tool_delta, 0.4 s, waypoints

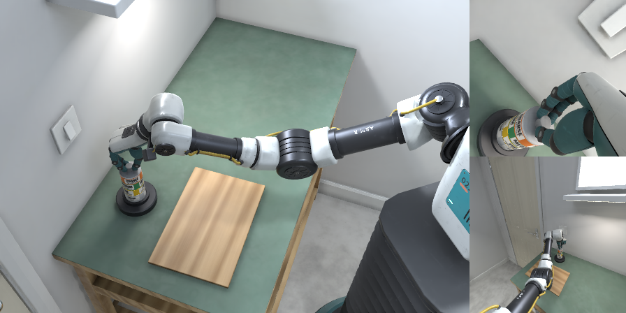R -256 955 776, -3 100 4, -99 -4 11, 8, tips 15 34 124, 23 58 125, 6 57 126, -10 43 56, -22 42 51. Base. Camera 1103, 1 76 65, 100 -1 0

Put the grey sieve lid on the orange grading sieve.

R500499502500500500502t500498500i500503500m500502500r500500500l500500500
